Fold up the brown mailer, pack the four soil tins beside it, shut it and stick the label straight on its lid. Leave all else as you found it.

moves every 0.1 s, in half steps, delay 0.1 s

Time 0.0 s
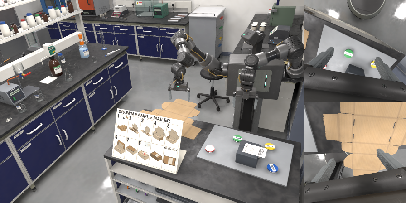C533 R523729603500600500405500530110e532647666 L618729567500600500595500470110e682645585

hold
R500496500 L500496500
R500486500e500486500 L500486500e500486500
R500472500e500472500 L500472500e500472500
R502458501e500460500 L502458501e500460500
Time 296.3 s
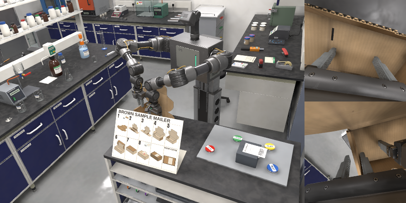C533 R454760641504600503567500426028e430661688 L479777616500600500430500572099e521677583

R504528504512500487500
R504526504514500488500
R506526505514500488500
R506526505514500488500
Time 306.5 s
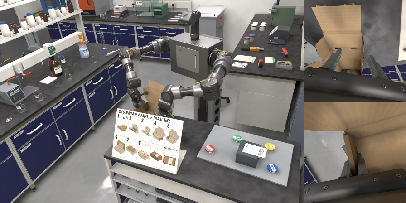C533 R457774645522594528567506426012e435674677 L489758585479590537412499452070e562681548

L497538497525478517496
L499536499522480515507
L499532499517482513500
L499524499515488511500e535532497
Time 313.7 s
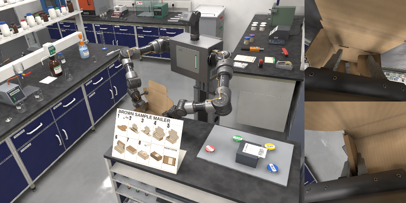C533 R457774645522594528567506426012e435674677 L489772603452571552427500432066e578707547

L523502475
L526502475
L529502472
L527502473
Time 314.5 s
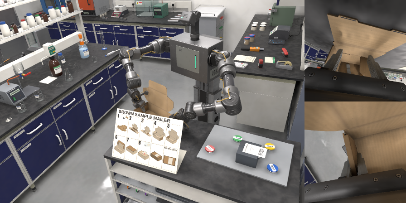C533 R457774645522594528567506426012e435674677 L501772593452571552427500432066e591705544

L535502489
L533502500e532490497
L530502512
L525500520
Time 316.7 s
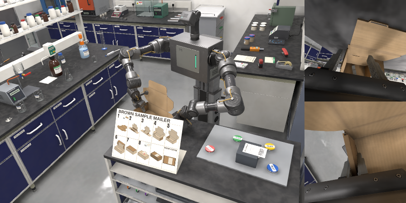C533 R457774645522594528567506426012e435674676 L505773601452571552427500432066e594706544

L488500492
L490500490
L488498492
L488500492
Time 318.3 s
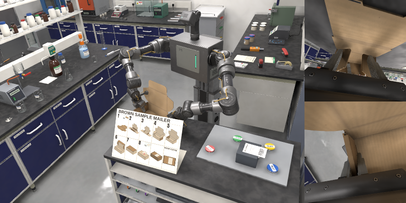C533 R457774645521594528567506426012e435674676 L496772598452571552426500432066e587705545

L485502505
L486502503
L487500505e489496500
L487500505e489496500
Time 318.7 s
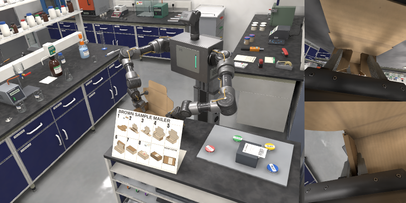C533 R457774645521594528567506426012e435674676 L494772599452571552426500432066e585706545

L488502508e490500502
L488502508e490502502
L488502508
L489500506
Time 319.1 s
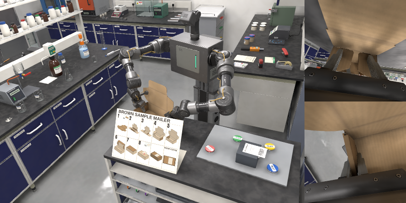C533 R457774645521594528567507426012e435674676 L492772600452571552426500432066e582705545

L489500506
L488502508
L488502508
L488502508
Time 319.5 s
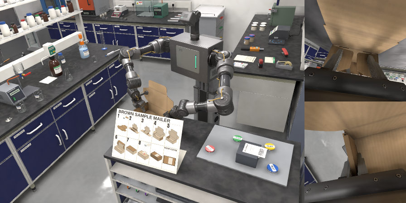C533 R457774645521594528567507426012e435674677 L490772601452571552426500432066e580705546

L489502509
L488502510
L488502510
L488502510
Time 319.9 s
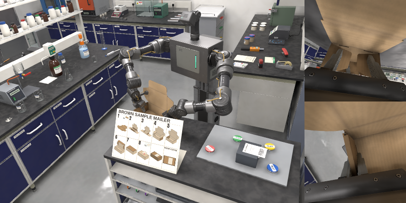C533 R457774645521594528567507426012e435674677 L489772603452571552427500432066e578706547

L488502510
L488502510
L488502510
L489502509
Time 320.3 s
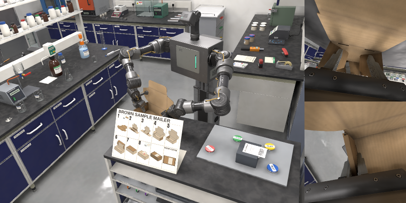C533 R457774645521594528567507426012e435674677 L487772605452571552427500432066e576707547

L489502509
L489502512
L489502512500500500504
L489502509
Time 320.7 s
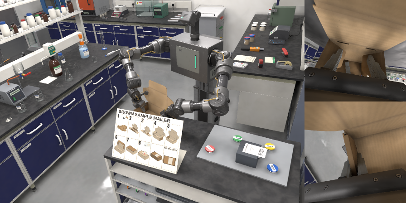C533 R457774645521594528567507426012e435674677 L485772607452571552427500432066e574707548

L492504506500500500506
L493504505
L494502503
hold
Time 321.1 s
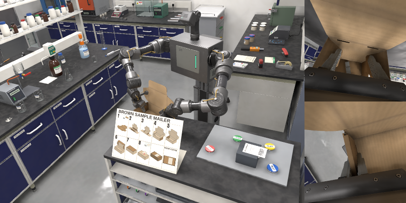C533 R457774645521594528567506426012e435674677 L484772608452571552427500432072e572708549

hold
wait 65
L499502499
L500502497
L503502494
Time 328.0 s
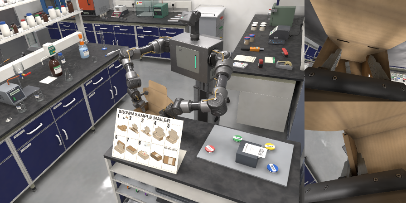C533 R457774645521594528567506426012e435674677 L483772609452571552427500432072e572708549

L505502491
L507502490
L508502488
L509502487
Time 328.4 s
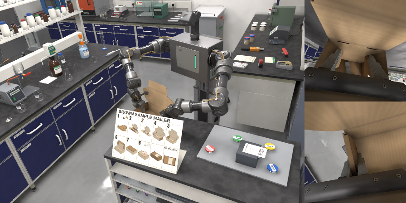C533 R457774645522594528567506426012e435674676 L485772607452571552427500432072e574708548

L508500488
L508500488
L508500488
L507500490
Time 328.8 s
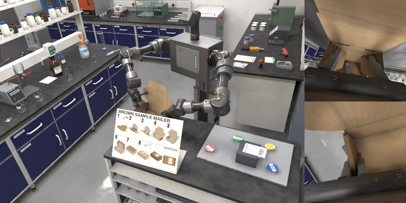C533 R457774645522594528567506426012e435674677 L487772605452571552427500432072e576707548

L507502490
L505502491
L505502491
L504502493
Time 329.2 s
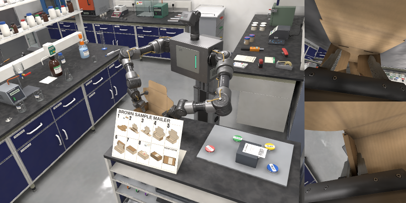C533 R457774645521594528567506426012e435674677 L489772603452571552427500432072e578707547

L503502494
L503502494
L503502494
L503502494
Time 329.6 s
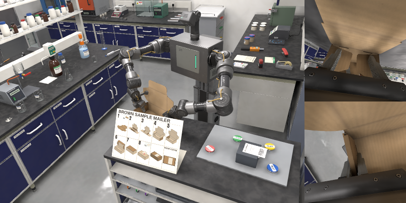C533 R457774645522594528567506426012e435674677 L490772602452571552427500432072e580707546

L503502494
L503500494
L501500496
L501500496
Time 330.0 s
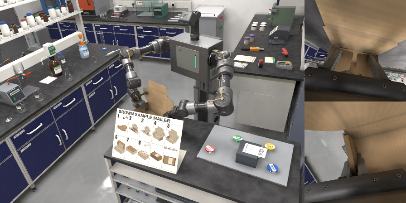C533 R457774645522594528567506426012e435674677 L491772601452571552427500432072e581707546

L501502496
L501502496
L501502496
L500500494
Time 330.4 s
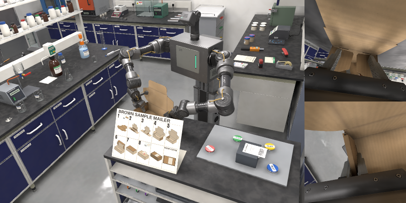C533 R457774645522594528567506426012e435674677 L491772601452571552427500432072e581706546

L501500496
L503502494e504492498
L504502493
L503502491
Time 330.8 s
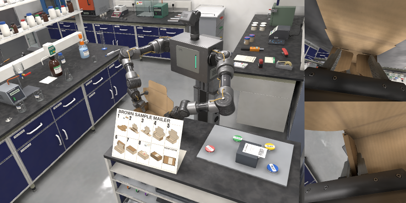C533 R457774645522594528567506426012e435674676 L492772600452571552427500432072e582706546

L504502493
hold
hold
hold
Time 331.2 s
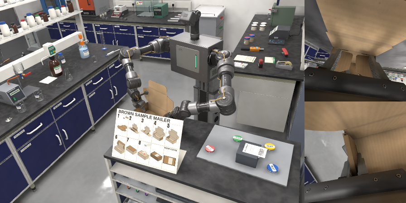C533 R457774645521594528567506426012e435674676 L493772599452571552427500432072e583705545

L503498494500500500503
L508496488500500500494
L515492478500502500500
L523490472500502500485
L528488466501504499500
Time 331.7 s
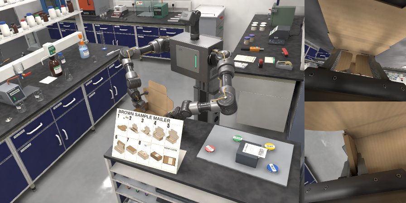C533 R457774645522594528567506426012e435674676 L495771597452571552426500432066e586704545

L533488462501504499494
L535486459500504503500
L537486458499506504493
L538486459493510507500
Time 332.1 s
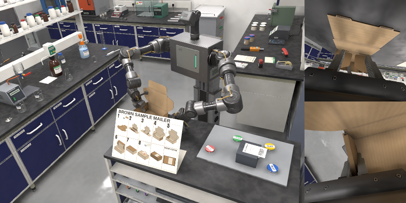C533 R457774645522594528567506426012e435674676 L502768589453571553425499434054e593701543

L537488460488514513493
L535490465484516520500
L530490471484518523495
L524492474483518525500
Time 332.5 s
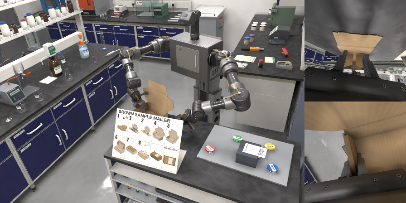C533 R457774645522594528567506426012e435674676 L510765581451570552420487442040e603697542

L522494477483518525495
L522496479481516526500e543488501
L519494479481516526495e538488503
L518494481480516525500
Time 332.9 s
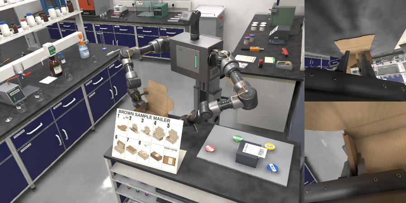C533 R457774645521594528567506426012e435674676 L515764576445567550417466455030e613695542

L516496482481518523496
L515502484481518523500
L512502487481516523497
L510504490480516525500
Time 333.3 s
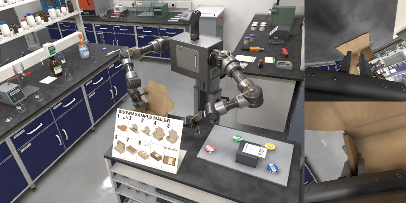C533 R457774645522594528567506426012e435674676 L519763573440564548421446472021e619694543

L507506493480516525500
R497510503 L504510496480516525500
R497508503 L501512499478516523495
R497506503503498503500 L499514499478516523500
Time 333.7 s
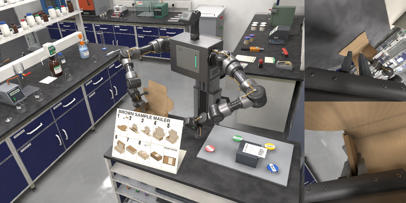C533 R457774645522594528567506426012e435674676 L521764572434559546430430490018e624696545

R497504503500498500500 L497516500478516523500
R497502503500500500500 L499516501478516523500
R497500503499500499500 L499514504480514522500
R499498504497500497500 L499512504481512521500
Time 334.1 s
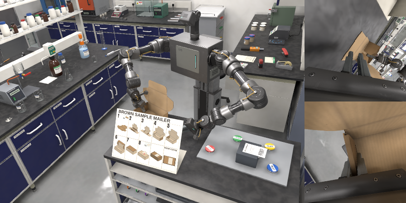C533 R457774645523594526567504426011e434674678 L521767572430555545443419510013e626698546

R499498504496500496500 L500510503484512518497
R499498501494500495500 L500508503488508513500
R500498500493500493500 L500506503492506509500
R500498500491500492500
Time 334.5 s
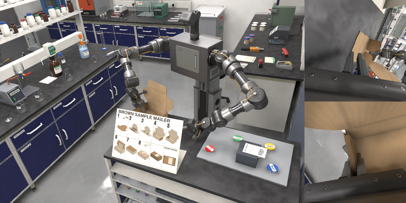C533 R456773645526594523567499426010e432674681 L520769572426551545455414524010e627700546

R499500501491500492500
R499500501491500492500 L500500500
R500500500491500492500
R500500500491500492500
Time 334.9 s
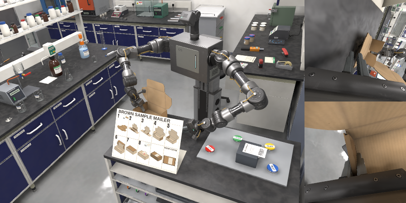C533 R456773645531594517567491426010e429675686 L520769572426550545457414526010e627700546

R499500501491500492500
R499500501491500492500
R500500503493500490500
R501500501494500492500
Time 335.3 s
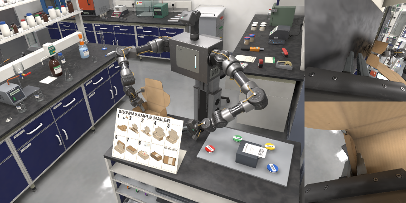C533 R456773645536593511567483427010e426676691 L520769572426550545457414526010e627700546

R500498500494500495500
hold
R499500501497500497500
hold
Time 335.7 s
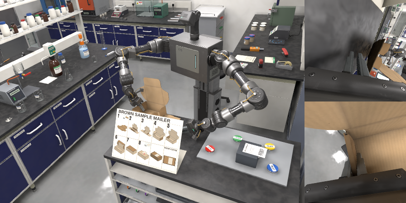C533 R456773645540591508566478428010e425677694 L520769572426550545457414526010e627700546

hold
hold
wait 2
R501498501 L501498501
R503498503
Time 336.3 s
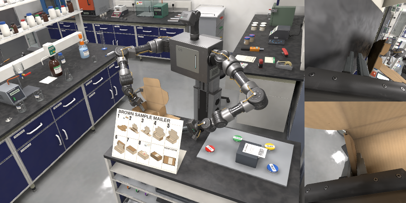C533 R456773646541591508566477428010e425677694 L520769572426550545457414526010e627700546

hold
L501500501
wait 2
L497500503
L495498506
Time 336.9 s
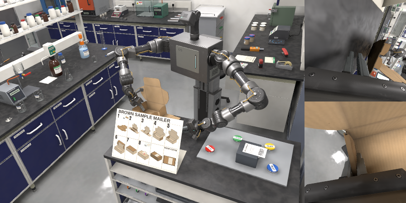C533 R456773646541591508566477428010e425677695 L521769572426550545457414526010e627700546

L488498510
L484498515500502500500
L479498519
L477496522500502500500
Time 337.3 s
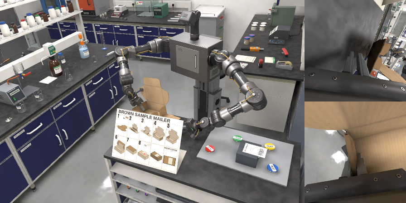C533 R456773646541591508566477428010e425677695 L518769575427550546457414526010e625701546

L475496524500502500500e476502494
L475496524499504501500
L478496521
L482496516
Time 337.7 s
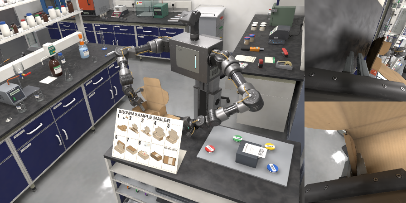C533 R456773646541591508566477428010e425677695 L513768580427550547458414527010e620702545

R500498500 L488496513
R500498500501500501500 L493498510
R500498500503500503500
R500500500504500504500 L499500501
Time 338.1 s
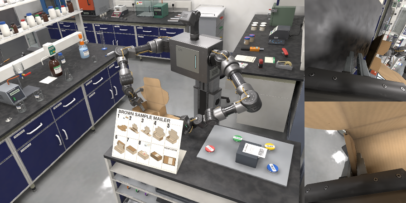C533 R456773646540591508566478428010e425677694 L511768582427550547458414527010e618703545

R501500499506500505500
R501500499507500507500
R501500499507500507500
R500500500509500508500
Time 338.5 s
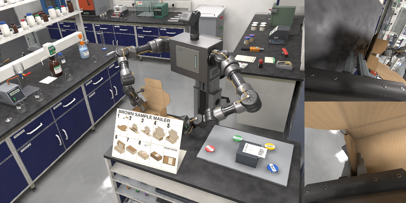C533 R456773646536592512567484427010e426676691 L511768582427550547458413527010e618703545

R500498500509500508500
R500498500509500508500
R500500500509500508500
R500500500509500508500
